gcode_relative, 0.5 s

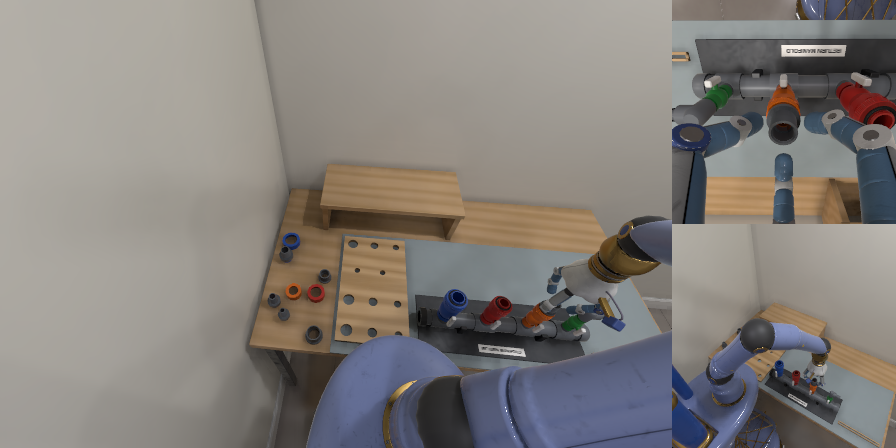R 333 -318 210, 1 -1 -100, 51 86 0, 43, tips 0 -29 146, 25 14 146, -26 15 147. Base. Camera 15 158 842, 61 6 -79, 10 -100 0

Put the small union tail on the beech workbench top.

G91 G1 X0.5 Y0.1 Z-13.5 A0.0 B0.0 C0.0 S42.4
